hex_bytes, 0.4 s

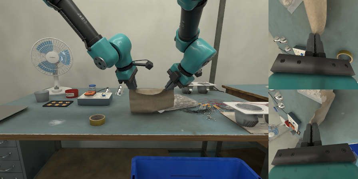R 163 133 617, -40 75 53, 48 66 -58, 2. L -8 132 620, 28 86 42, -34 50 -80, 2. Camera 277, 0 23 97, 100 -1 0

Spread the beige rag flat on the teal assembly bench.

74793A8047D57D27E2FFF86694B8327F37E580CFAF
